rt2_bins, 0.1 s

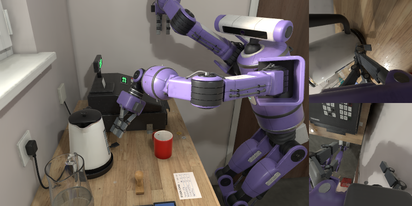R 463 -399 418, 0 0 -100, 0 -100 0, 128. L 721 155 104, 49 32 -81, -67 -45 -59, 0. Camera 649 1006 628, -9 -90 -43, -99 10 0

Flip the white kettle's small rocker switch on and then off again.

0 128 128 128 128 128 128 0 127 128 126 128 128 128 255
